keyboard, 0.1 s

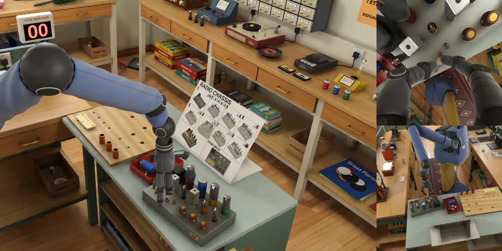R -20 1012 1182, 4 100 3, 4 3 -100, 34, tips 0 -14 174, 15 12 175, -15 72 178. Base. Camera 1127, 3 53 85, 100 -6 0

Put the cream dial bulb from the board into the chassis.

> x15
